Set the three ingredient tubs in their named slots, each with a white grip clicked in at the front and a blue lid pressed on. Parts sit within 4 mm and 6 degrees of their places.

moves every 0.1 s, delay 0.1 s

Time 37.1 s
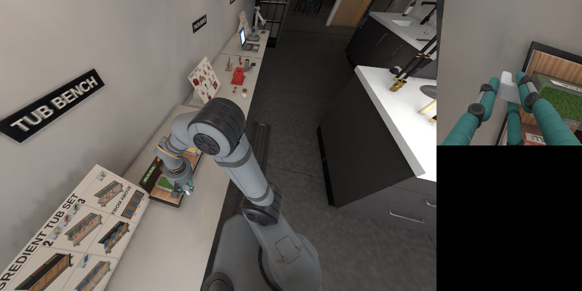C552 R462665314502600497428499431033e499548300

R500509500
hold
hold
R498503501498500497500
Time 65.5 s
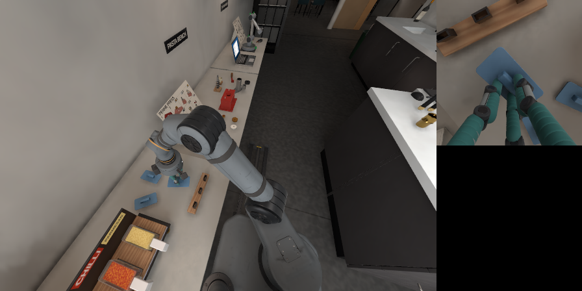C552 R448669326500600500503500400022e490558307

R484480456499504499500
R483482455499505500500
R483483455500505500500
R483484455500504500500
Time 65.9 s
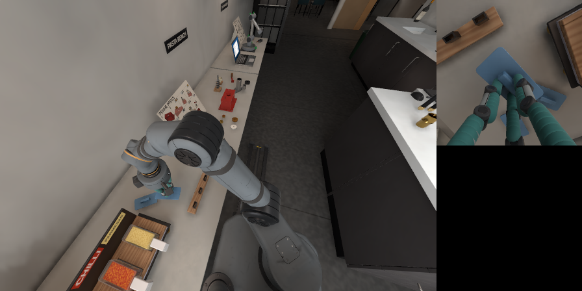C552 R441660307500600500496500400022e489553295

R483485455499504500500
R483485454499504500500
R483484454499504500500
R483484454500504500500
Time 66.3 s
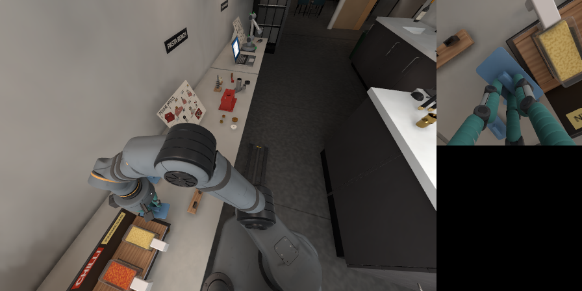C552 R434653287500600500489500401022e486550284

R483485455500504500500
R483486454499504500500
R482487454499504500500
R482489454500504500500
